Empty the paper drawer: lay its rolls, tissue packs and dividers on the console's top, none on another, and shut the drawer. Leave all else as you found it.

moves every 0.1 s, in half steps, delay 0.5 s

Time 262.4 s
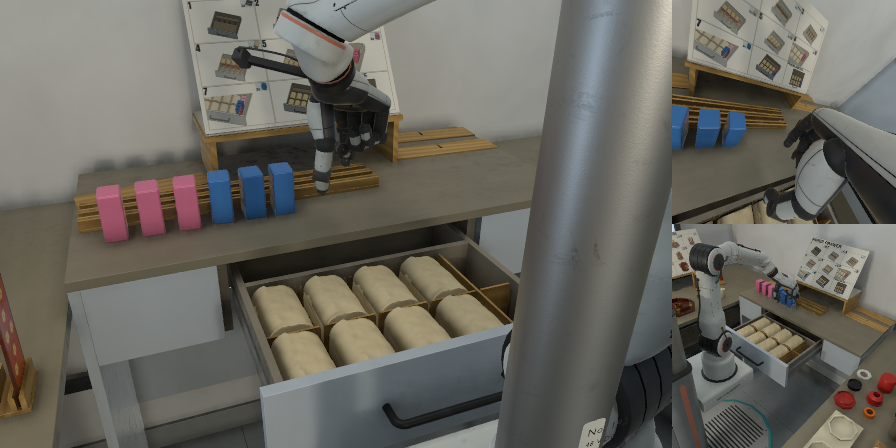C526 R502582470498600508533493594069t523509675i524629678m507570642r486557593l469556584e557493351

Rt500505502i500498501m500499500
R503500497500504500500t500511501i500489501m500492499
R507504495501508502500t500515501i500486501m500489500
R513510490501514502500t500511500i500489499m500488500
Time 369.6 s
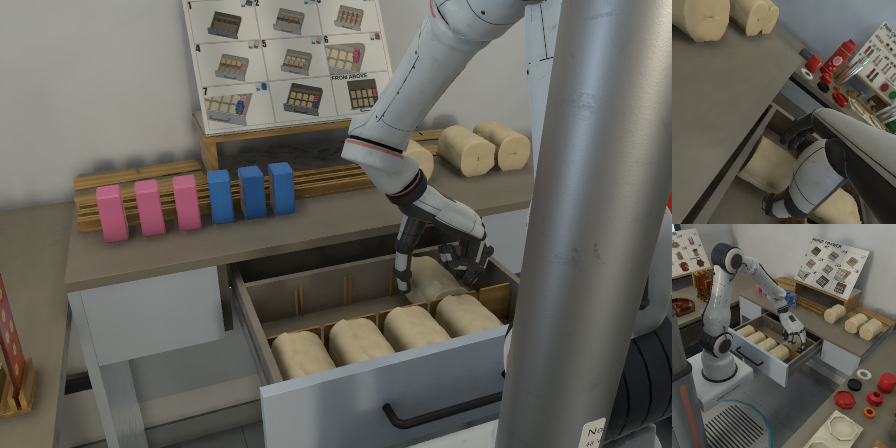C526 R545629460497600498594503534094t521509676i533624678m509624678r486557594l470555585e548497372

hold
R502498499t500504500i500497500m500497500
R504498500t500510500i500491500m500492500
Rt500513500i500488500m500488500
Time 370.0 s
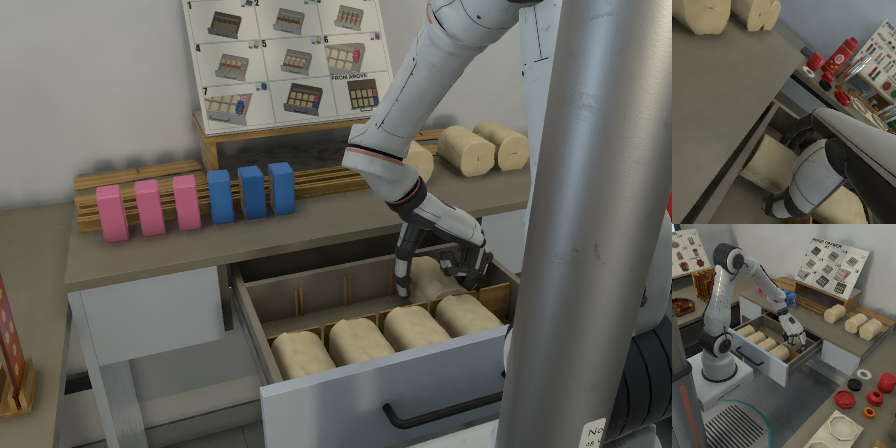C526 R545632460497600498594503534094t521509676i533624678m509624678r486557594l470555585e547497374

R502498499t500512500i500488500m500488500
Rt500499500i501500500m500499500
Rt500504500i500499500m500499499r500501499l500501498
Rt500506500i500498500m499498499r500500496l501501496
Rr500500496
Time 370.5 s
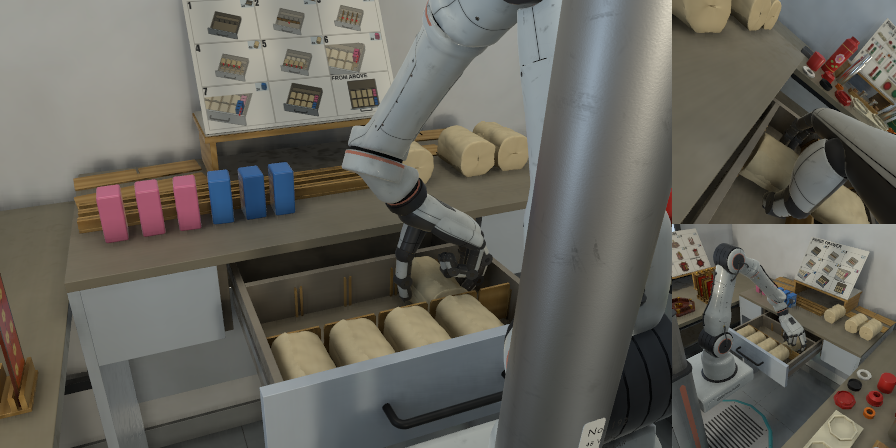C526 R545632460497600498594503534086t521513676i533620678m509620678r486557594l470555585e547497374

Rt500506500i500497500m500497500r500500496l501501496
Ri500497500m500497500r500500496l500501497
Rt500505500m500497500r500500496l500501497
Rt500506500i500497500m500496500r500501496l500501497
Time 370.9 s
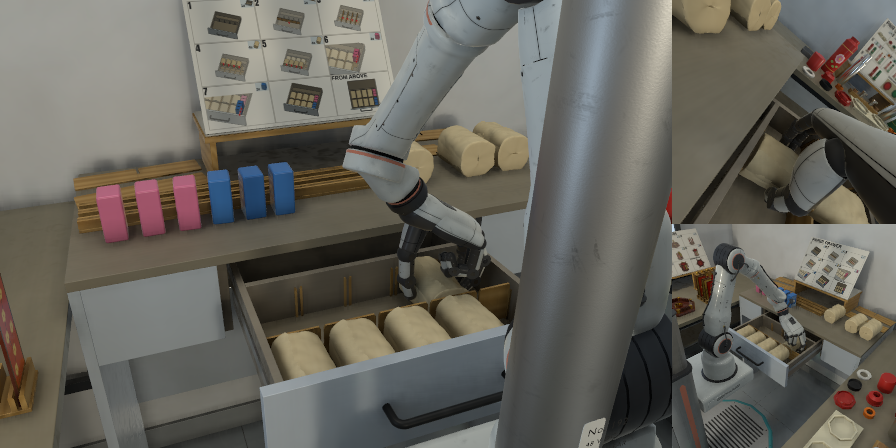C526 R545632460497600498594503534073t521518676i534613678m509613678r486557593l470555584e547497374

R500496500t500506499l500501497
R500494500501500502500i500496499m500496499r499502498
R500490500t500506499m500496499r499502498
R500486500
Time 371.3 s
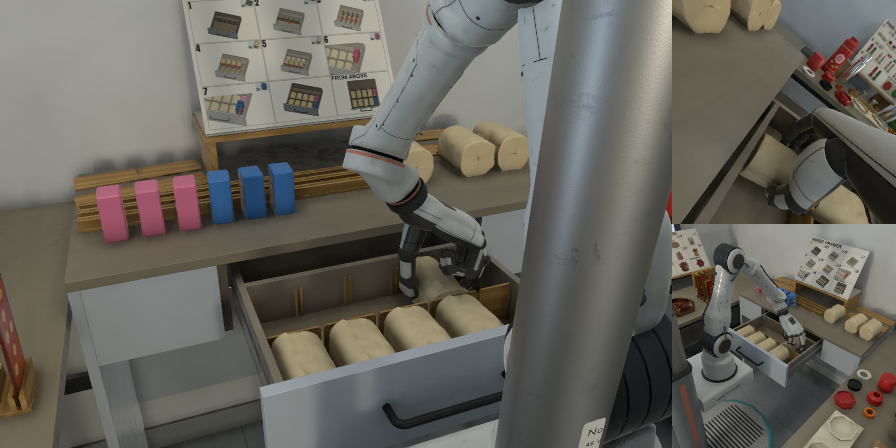C526 R545632460497600498594503534067t521523677i534610678m509611678r486557588l470557579e547497374

R497478499
R497470499
R497460499
R499452498
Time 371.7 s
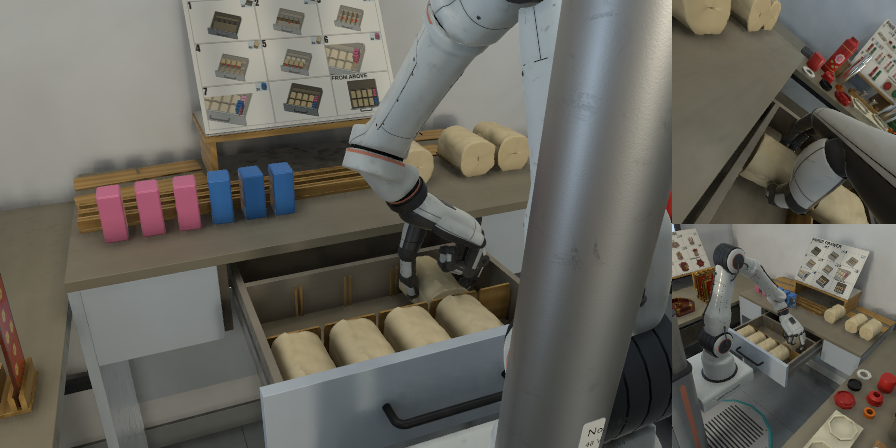C526 R545631460497600498594503534063t521524677i534609678m509609678r486558584l470558575e548497374

R499444498
R499444498498498501500
R496440500
R494436500
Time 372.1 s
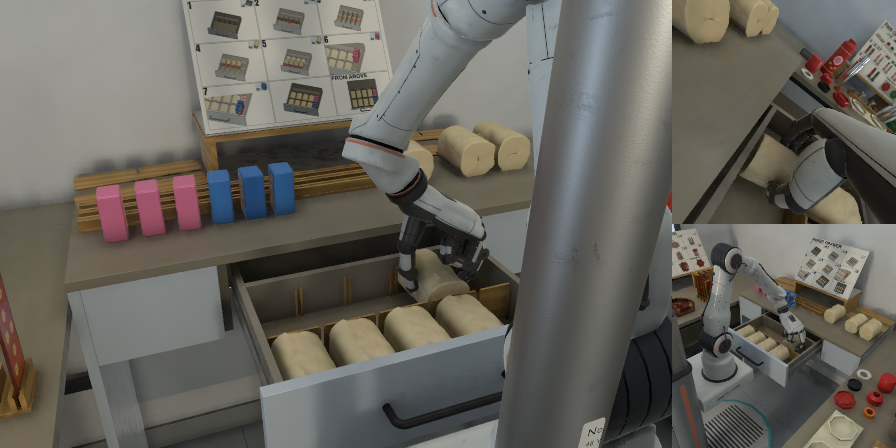C526 R544627460497600499594504534062t521524676i534608677m509608678r486559583l469558575e549496371

R487430501
R480422504
R473426508
R469436514
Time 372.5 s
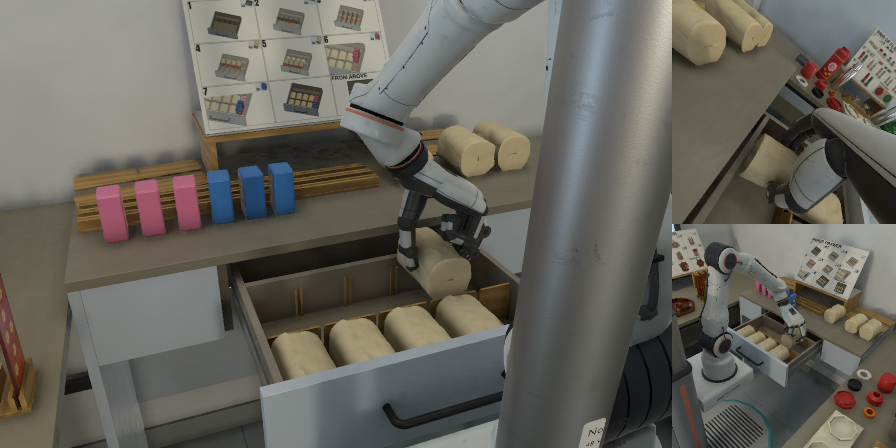C526 R544616460496600498594504535062t521524676i534608677m509608678r486559583l469558575e551495365

R462454524
R456468530
R451482539
R450490543
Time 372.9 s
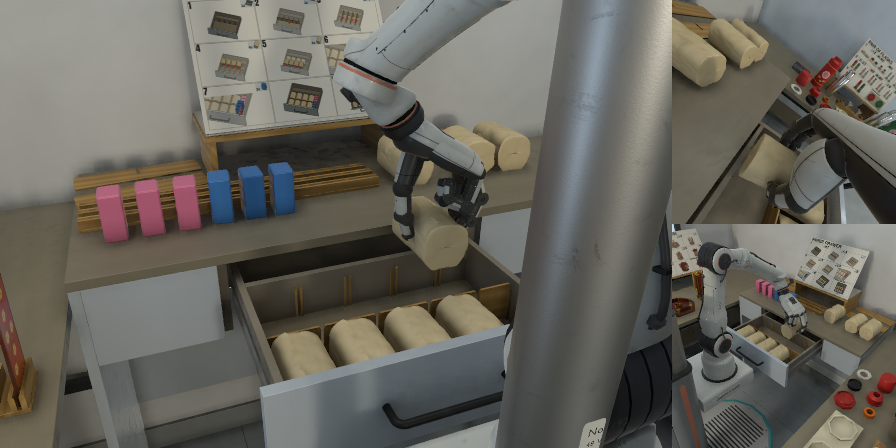C526 R541600460496600499594504535062t521524676i534608677m509608678r486559583l469558575e554494359

R450496543
R452494541
R456494541
R458496540
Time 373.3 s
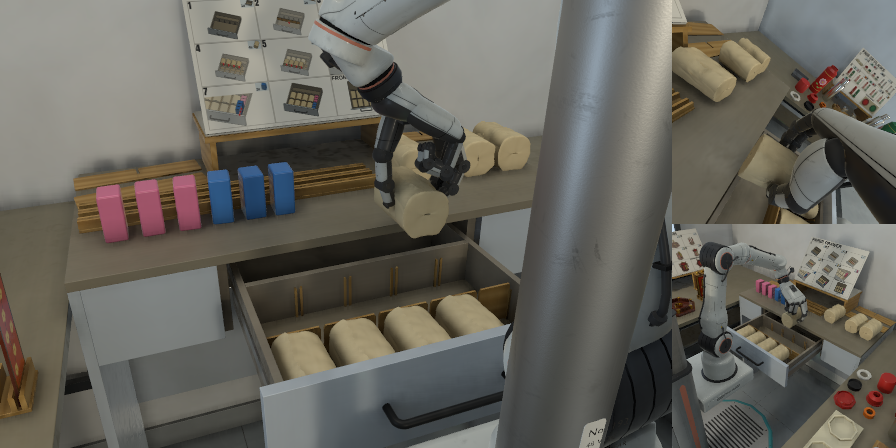C526 R533589465497600498594504535062t521525676i534608677m509608678r486559583l469558575e551494362

R463500536
R468502534
R476504531
R479506530
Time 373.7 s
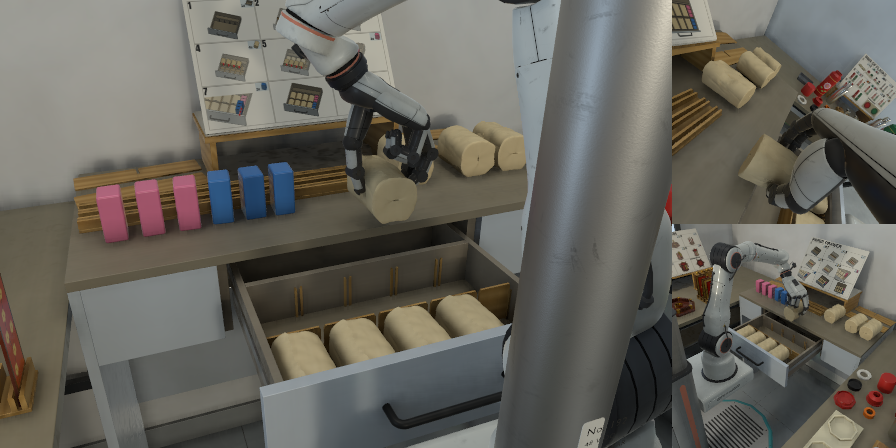C526 R521588475497600497594504535062t521525676i534608677m509608678r486559583l469558575e544497373

R482508526
R487508522
R491512516
R495514509
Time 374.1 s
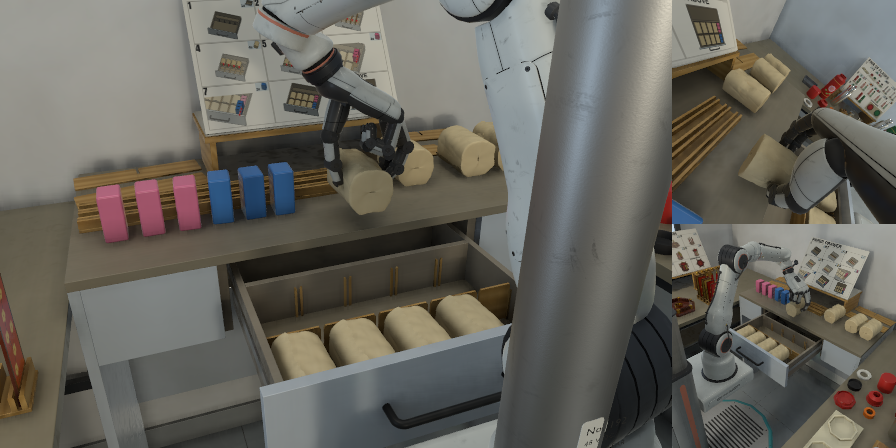C526 R513588483497600497594504535062t521525676i534608677m509608678r486559583l469558575e538502382

R499516503
R502514499
R504510499
R504504499
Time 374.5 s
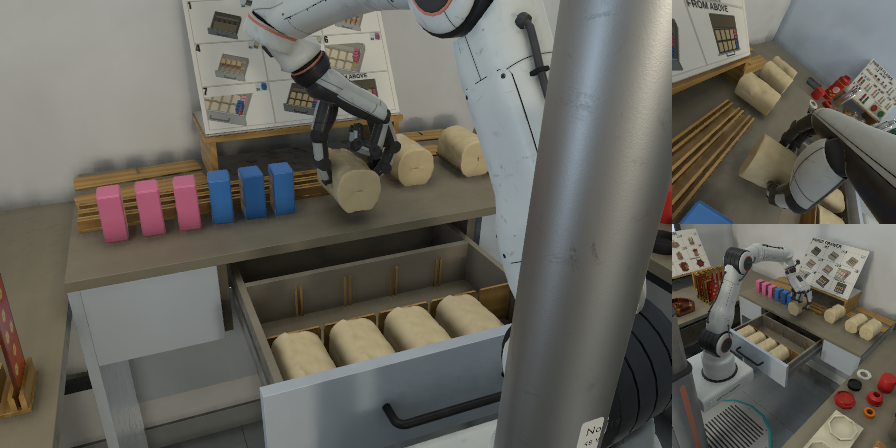C526 R508590490497600497594504535062t521525676i534608677m509608678r486559583l469558575e534506388

hold
R502498499
hold
hold
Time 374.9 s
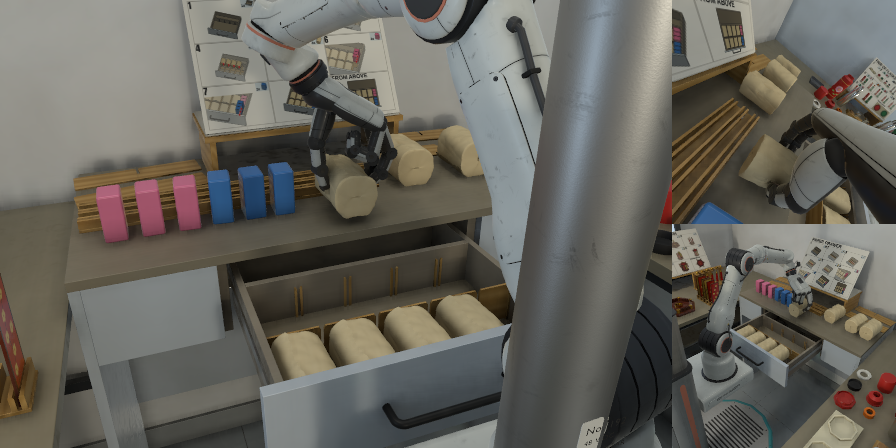C526 R507594491497600498594504535062t521525676i534608677m509608678r486559583l469558575e533507389

hold
R501502497
R503506497502502499500
R503508497
R502506499
hold
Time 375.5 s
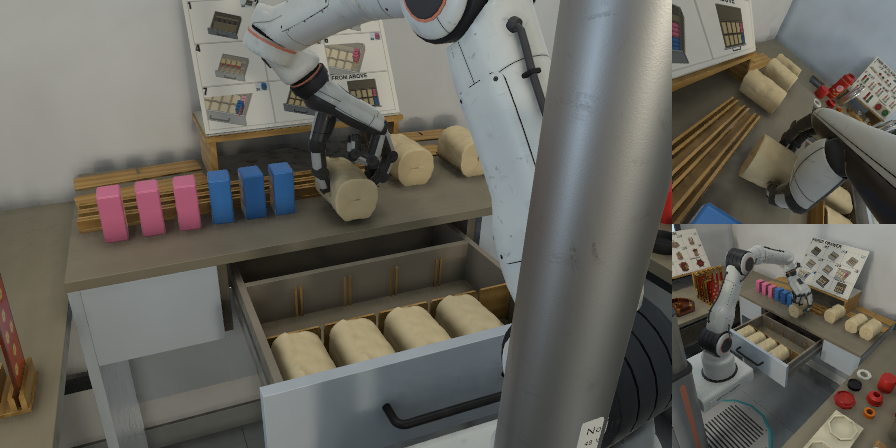C526 R507595491496600498594504535062t521525676i534608677m509608678r486559583l469558575e533507389

hold
hold
hold
R501498497
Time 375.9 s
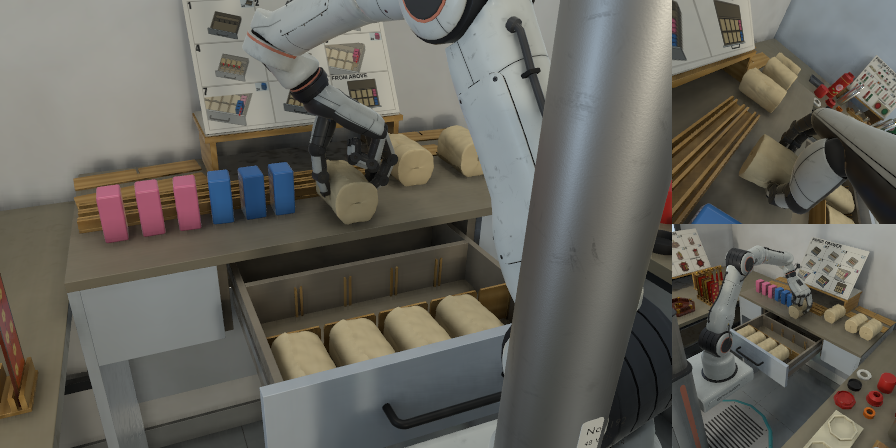C526 R508597491497600499594503534062t521525676i534608677m509608678r486559583l469558575e533507389

Rt501503500i500499501m500499500r500499503l501499502
Rt500496500i500505500m500505500r500500505l500499502
Rt500493500i500507500m500508500r500499505l501497505
Rt500493500i500507500l501496505
Rr500500503l501498504
Rt500498500i500501500r500500503l500500503
Rt500498500i500501500m500502500r500500503
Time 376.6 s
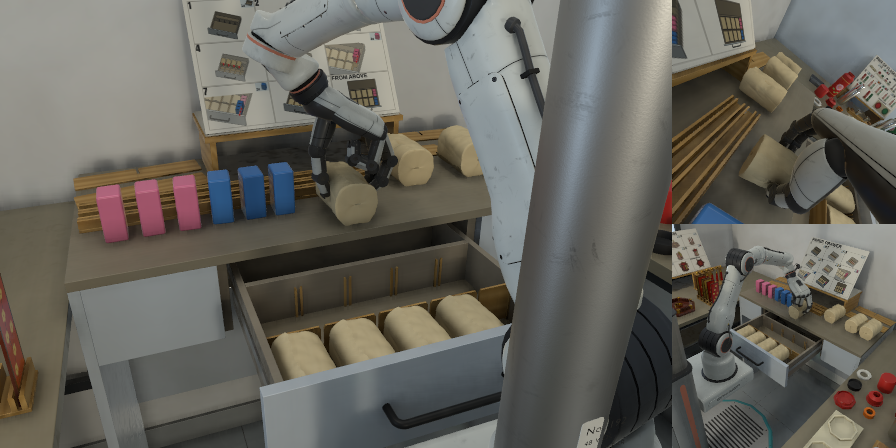C526 R507597491497600499594503534062t521525676i534608678m509608678r486559583l470558576e533507390

Rt500497500i500503500m500504500r500500503l500501502
Rm500503500r500499502
Rr500499502
Rt500498500i500502500m500502500
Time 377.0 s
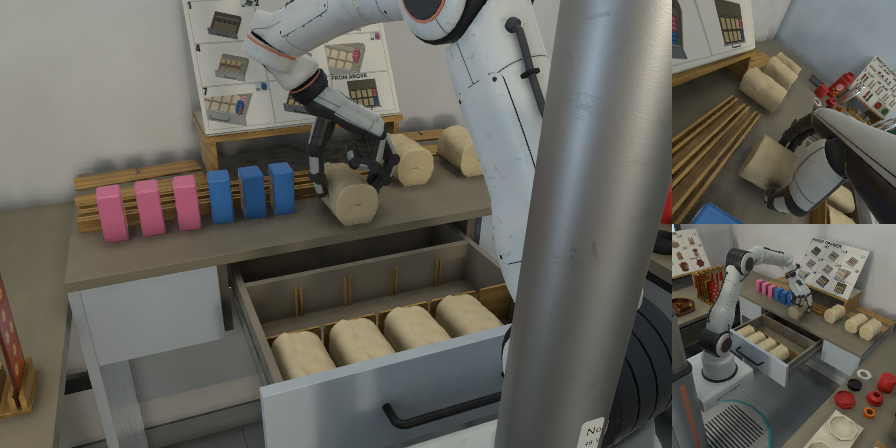C526 R507597491497600499594503534078t521517677i534616678m509616678r486558589l470554581e533507390

Rt500496500i500504500m500504500
R504496499
R504494499
R501490497
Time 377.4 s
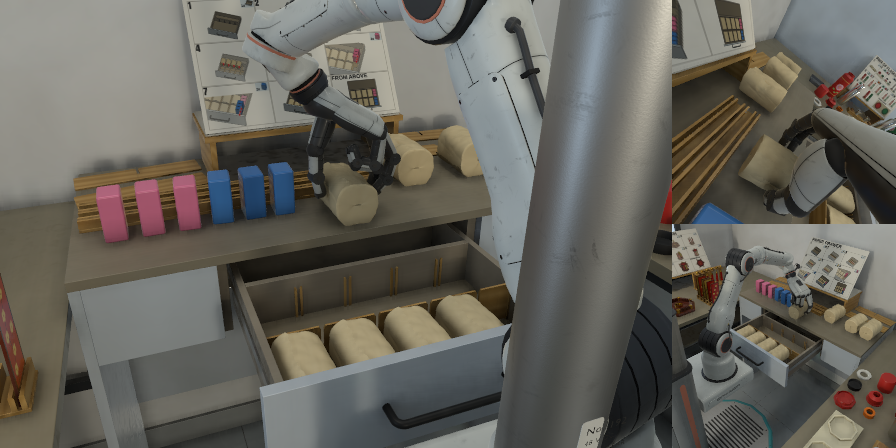C526 R507597491497600499594503534084t521514677i534619678m509619678r486557593l470555584e533507390

R502488499
R502484499
R502484499
R500484500
R502486499
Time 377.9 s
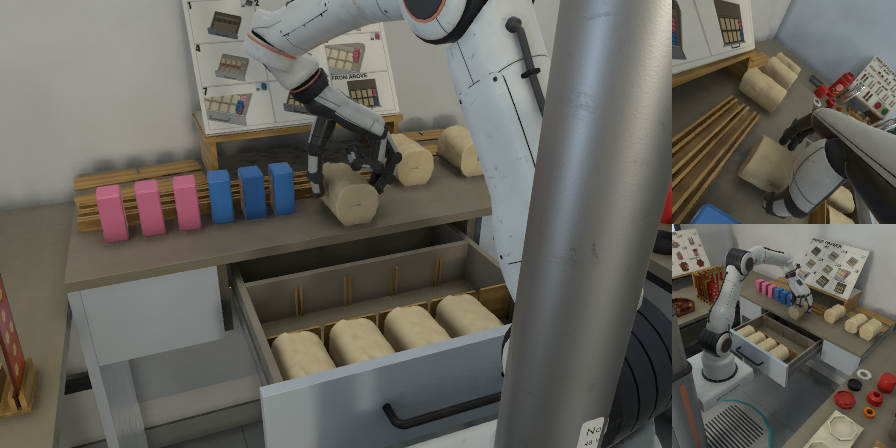C526 R508597491497600499594503534091t521510677i534623678m509623678r486557594l470555584e533507389

R503482497
R506470489
R508456482
R511450478
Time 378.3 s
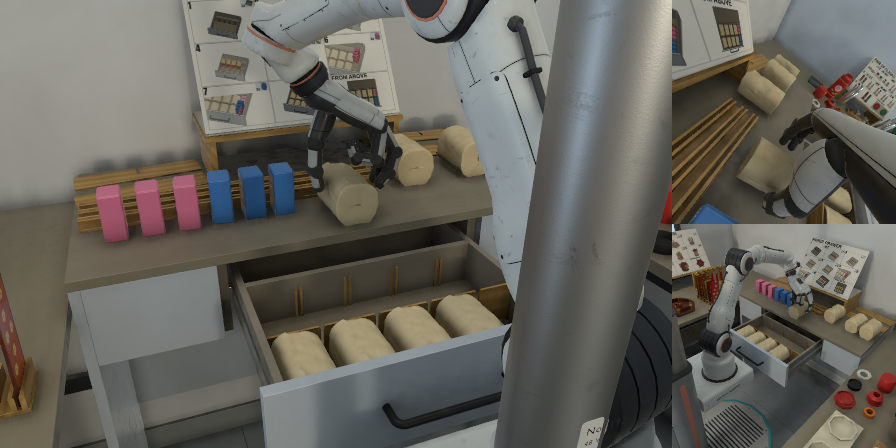C526 R508594491497600499594503534091t521510677i534623678m509623678r486557594l470555584e533506389

R512452480
R508472488497500499500
R504490494
hold
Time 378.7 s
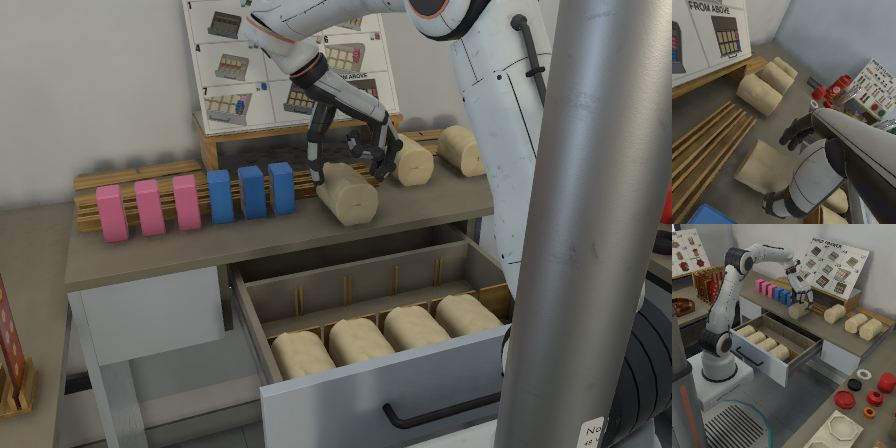C526 R508590490497600499594503534091t521510677i534623678m509623678r486557594l470555584e534505388

hold
R509498494t500503500i500497500m500497500
R516500487498500501500t501504500i500498500m500498500r500500499
R531500475496500501500t500502500r500500499
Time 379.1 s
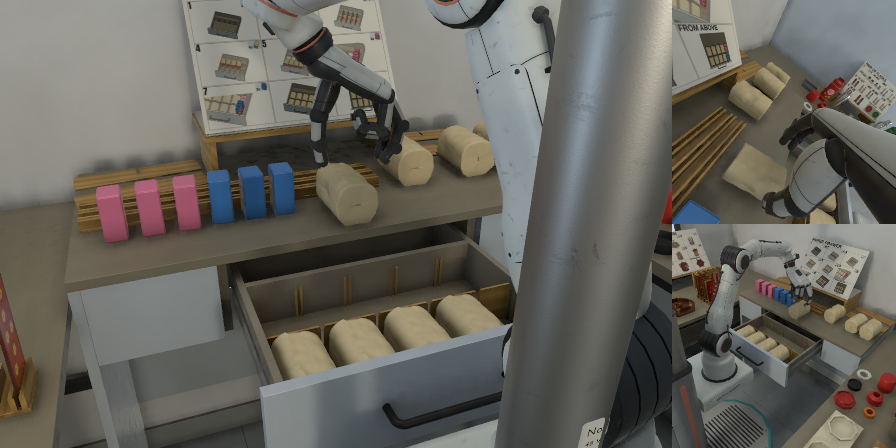C526 R510580486497600499594503535091t521510677i534623678m509623678r486557594l470555584e537503383

R542500466493500503500i500499500m500499500r500500501
R551500456491500504500r500500501
R557500449490498502500
R560502446490498502500
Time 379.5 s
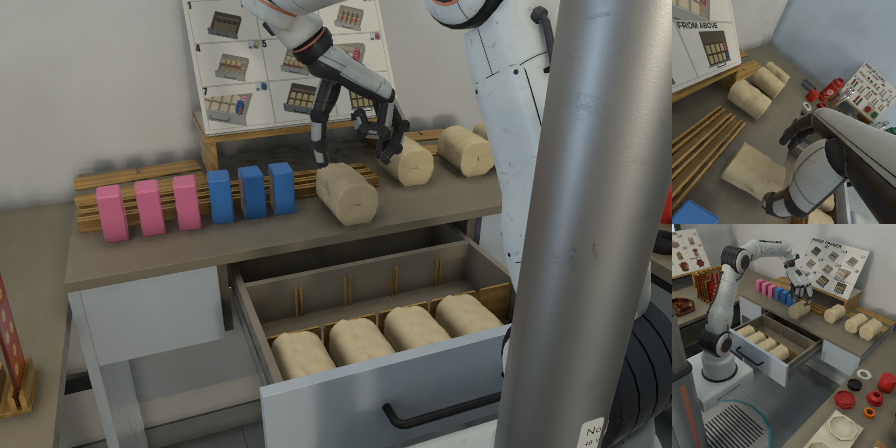C526 R510581486497600498594503534090t521511677i534622678m509623678r486557594l470555584e537503383

R560506446488500503500t500502500i500498500m500498500
R559516442487500501500t500503500r500500499
R555526437487500501500t500502500m500498500
R554532436487498501500t500503500i500498500m500498500
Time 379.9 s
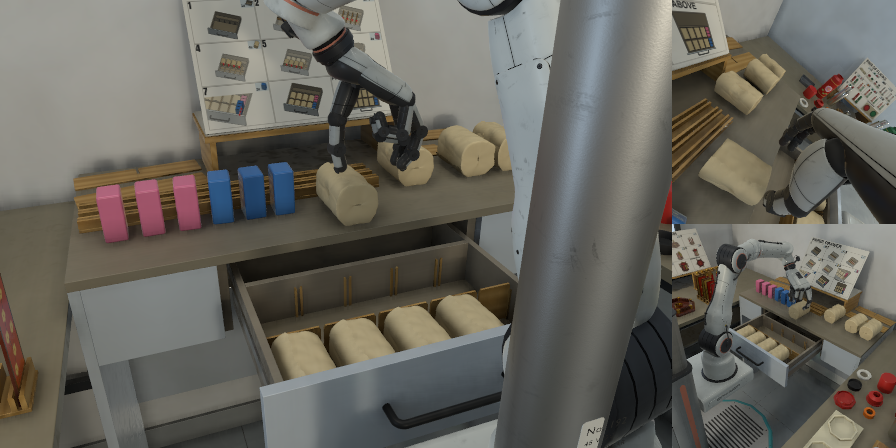C526 R518581479495600493594507534086t521513677i534620678m509621678r486557594l470555584e542499377

R555534437487498499500t501500500i500499500m500499500
R554534436488498498500t500499500
R554536436489500500500t500499500
R549538440489500500500
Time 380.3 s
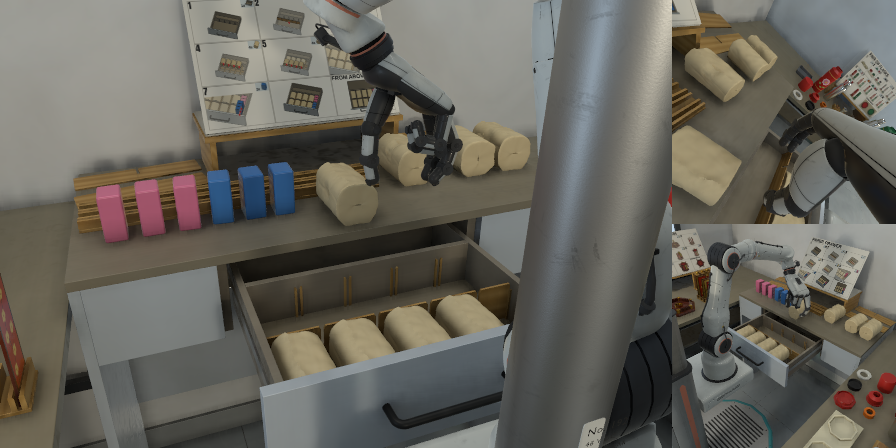C526 R531583466493599485593512535083t521514677i534619678m509619678r486557594l470555584e550495367

R541540447489498500500
R531542458
R522544470496500500500
R513546478
